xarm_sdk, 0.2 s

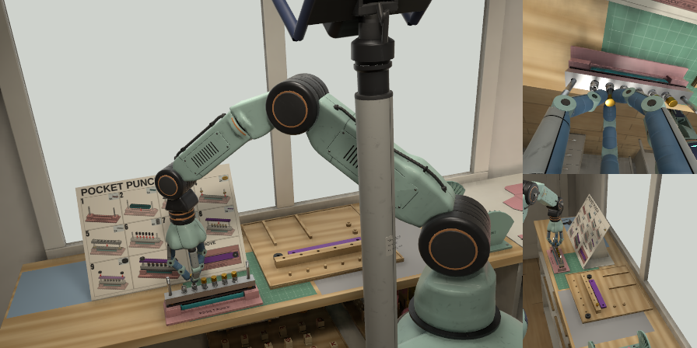R 437 382 100, -2 -1 -100, -51 -86 2, 9, tips 0 -12 146, 11 6 146, -12 6 146. Base. Camera -601 646 787, 84 -38 -38, -44 -90 -7
arm.set_servo_cartesian([437.4, 382.3, 99.6, 178.9, 0.8, -30.6])
arm.set_gripper_position(54)
arm.move_thumb(0.0, -12.1, 146.0)
arm.move_index(10.7, 5.9, 146.5)
arm.move_middle(-11.7, 6.3, 146.5)
base.move(0.0, 0.0, 0.0)

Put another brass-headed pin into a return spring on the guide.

arm.set_servo_cartesian([437.5, 382.4, 93.4, 178.9, 0.8, -30.6])
arm.set_gripper_position(0)
arm.move_thumb(0.0, -6.5, 143.7)
arm.move_index(2.6, 1.1, 142.1)
arm.move_middle(-2.8, 1.7, 142.2)
base.move(-0.1, 0.1, 0.0)
